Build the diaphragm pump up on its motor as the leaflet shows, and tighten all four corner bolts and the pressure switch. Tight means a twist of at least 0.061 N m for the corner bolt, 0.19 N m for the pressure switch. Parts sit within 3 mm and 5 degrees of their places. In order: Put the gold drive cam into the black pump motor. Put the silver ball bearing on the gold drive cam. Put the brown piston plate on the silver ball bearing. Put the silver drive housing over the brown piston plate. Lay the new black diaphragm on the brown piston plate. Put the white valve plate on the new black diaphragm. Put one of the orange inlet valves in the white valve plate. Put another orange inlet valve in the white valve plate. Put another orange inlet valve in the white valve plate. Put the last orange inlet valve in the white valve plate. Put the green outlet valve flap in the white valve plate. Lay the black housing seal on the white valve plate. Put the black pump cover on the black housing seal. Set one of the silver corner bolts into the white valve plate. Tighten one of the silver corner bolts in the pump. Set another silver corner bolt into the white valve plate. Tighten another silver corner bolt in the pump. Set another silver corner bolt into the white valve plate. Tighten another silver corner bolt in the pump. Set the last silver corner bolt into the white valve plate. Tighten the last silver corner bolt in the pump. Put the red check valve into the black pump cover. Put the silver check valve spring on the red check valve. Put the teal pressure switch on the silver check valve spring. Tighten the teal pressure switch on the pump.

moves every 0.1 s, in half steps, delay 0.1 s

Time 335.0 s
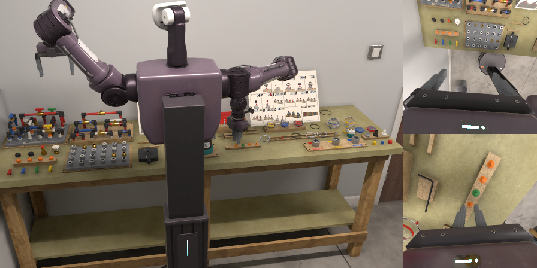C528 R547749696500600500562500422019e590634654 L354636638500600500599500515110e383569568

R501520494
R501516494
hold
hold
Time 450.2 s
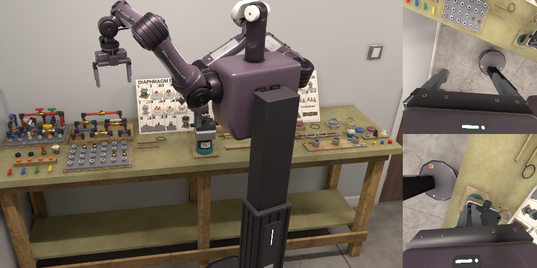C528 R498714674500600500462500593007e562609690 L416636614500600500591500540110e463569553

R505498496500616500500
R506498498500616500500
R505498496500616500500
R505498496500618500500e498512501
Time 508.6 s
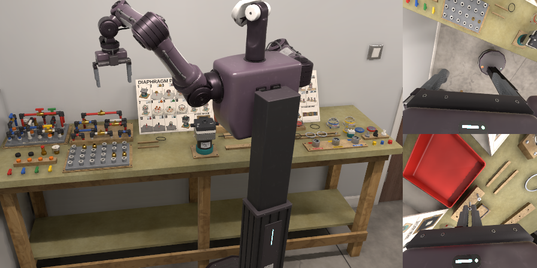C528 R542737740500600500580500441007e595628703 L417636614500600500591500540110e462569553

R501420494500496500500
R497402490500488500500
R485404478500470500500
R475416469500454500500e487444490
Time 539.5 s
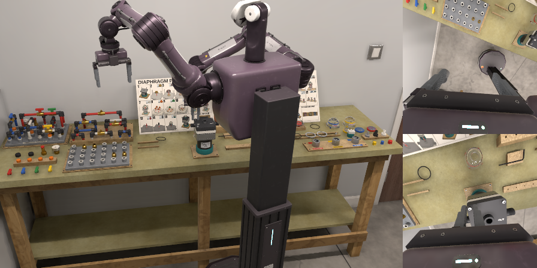C528 R494714693500600500597500524015e560604687 L417636614500600500591500540110e463569553

R504498499500384500500e492496493
R504498499500384500500e495502497
R503498500500384500500e496502498
R502498499500384500500e496502498
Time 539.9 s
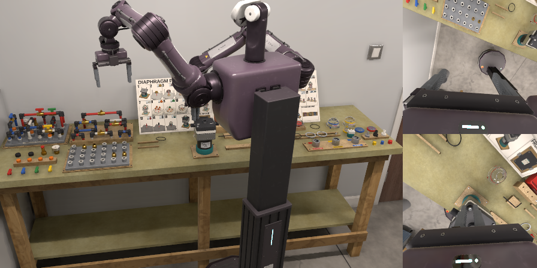C528 R495714693500600500542500591015e559603686 L417636614500600500591500540110e463569553

R503500498500384500500e496504498
R503500498500384500500e497506500
R502498499500384500500e497504500
R503498500500382500500e497502500
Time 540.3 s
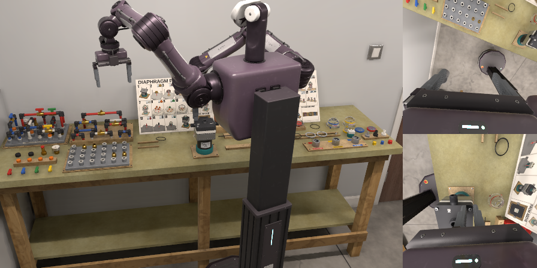C528 R494714693500600500456500590015e559603686 L417636614500600500591500540110e463569553

R504500499500382500485e496502498
R504500499500384500500e495500497
R503498498500392500500
R502498499500432500500
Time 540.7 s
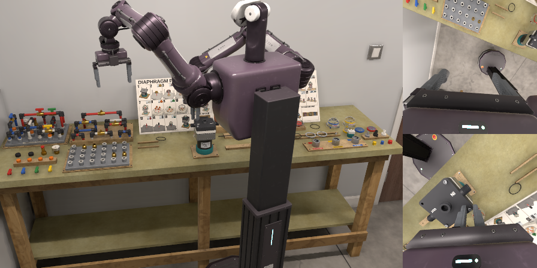C528 R495714694500600500403500522015e558602685 L417636614500600500591500540110e462569553

hold
hold
hold
hold
hold
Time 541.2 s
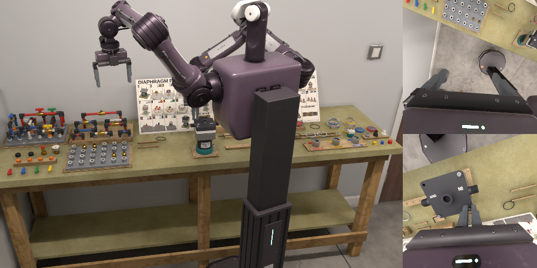C528 R495714693500600500400500503007e558601684 L417636614500600500591500540110e462569553

R502498499501550502500
R502498499501600502500
R502498499498616501500
R502496499498616501500
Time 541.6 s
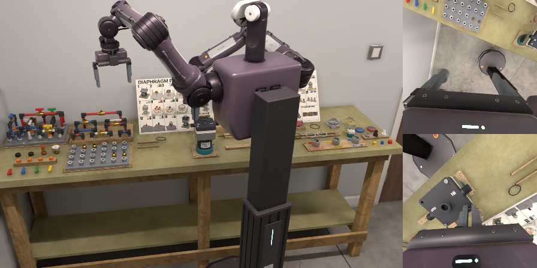C528 R495715693500600500419500559007e560606688 L417636614500600500591500540110e462569553

R503496498500618503500
R503496498501618502500
R503496498500616500500
R503496498498616501500
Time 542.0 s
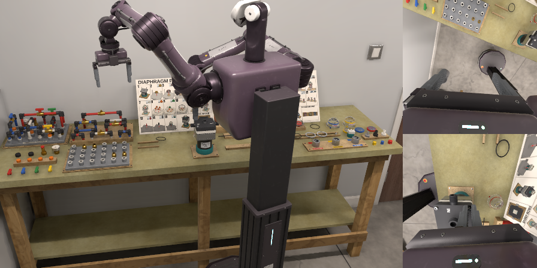C528 R494715694500600500495500600007e563614692 L417636614500600500591500540110e463569553

R503496498498618501500
R503496498500618500500
R503498498500616500500e497510500
R503498498500616500500e495496497
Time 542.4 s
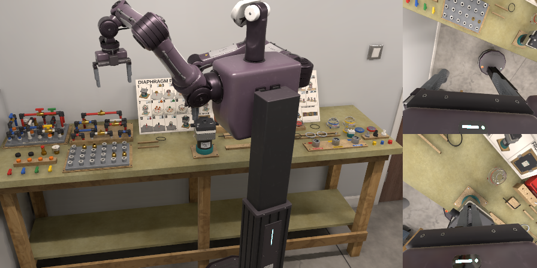C528 R495715694500600500576500566007e565620694 L417636614500600500591500540110e463569553

R503496498500616500500e496504498
R503496498500616500500e496504498
R503496498498618501500e496500498
R503496498498618501500e496500498
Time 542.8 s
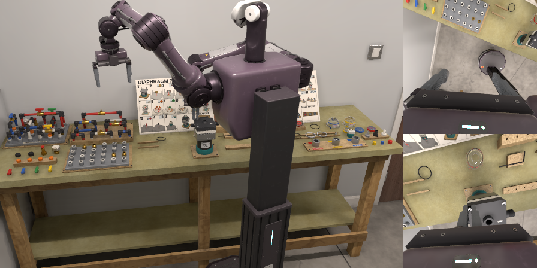C528 R495715694500600500598500482007e565620694 L417636614500600500591500540110e463569553

R502496496500616500500e495498497
R502496496500616500500e496504498
R502496496500618500500e496502498
R502496496498618501515e496500498
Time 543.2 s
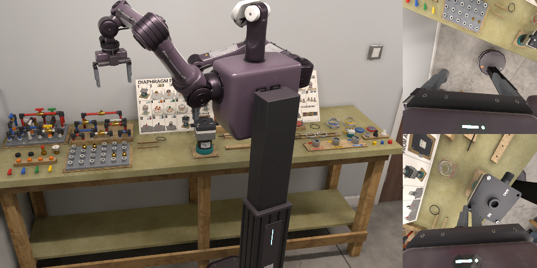C528 R495715694500600500547500412007e565620694 L417636614500600500591500540110e463569553

R502496496498616501508e495496497
R503498498500600500500e495498497
R503498498500518500500
R502496499500430500500
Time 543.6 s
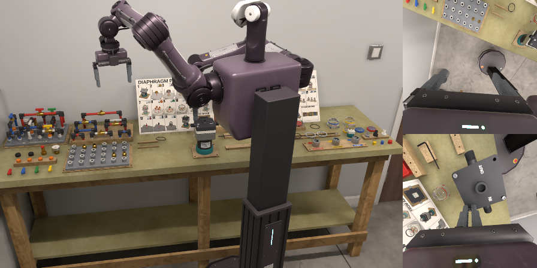C528 R495714693500600500492500400015e564619694 L417636614500600500591500540110e463569553

R504498499500390500500
R504498499500384500500
R504498499500384500500
R504498499500382500500
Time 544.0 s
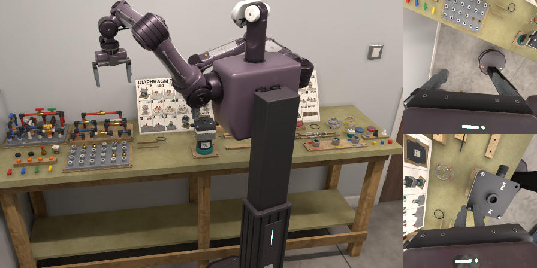C528 R495714693500600500571500429015e563613692 L417636614500600500591500540110e463569553

R504498499500382500500e485466481
R502498499501384502500
R502498499501384502500
R504498499500384500500
